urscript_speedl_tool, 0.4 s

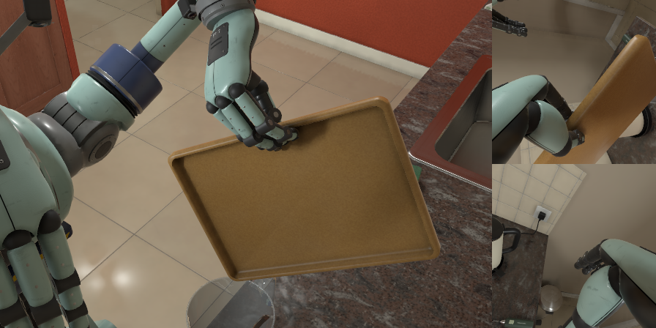R -149 346 256, 0 100 -1, 55 0 -83, 96, tips 15 -12 123, 21 106 124, 4 106 125, -13 107 122. L 42 389 476, 67 72 -21, 40 -11 91, 0, tips 17 -40 123, 17 -55 124, 5 -53 122, -13 -55 121. Camera 787, 1 67 74, 100 -2 0

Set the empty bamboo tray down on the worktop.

speedl(in_tool([0.000, 0.000, 0.000, 0.00, 0.00, 0.00]), a=5) # right
rq_move(0) # right
set_thumb([0.000, 0.000, 0.000]) # right
set_index([0.000, 0.000, 0.000]) # right
set_middle([0.000, 0.000, 0.000]) # right
set_ring([0.000, 0.000, 0.000]) # right
speedl(in_tool([-0.007, 0.170, 0.042, 0.30, 0.10, -0.61]), a=5) # left
rq_move(255) # left
set_thumb([0.000, 0.000, 0.000]) # left
set_index([0.001, 0.004, -0.004]) # left
set_middle([0.000, 0.000, 0.000]) # left
set_ring([0.000, 0.000, 0.000]) # left
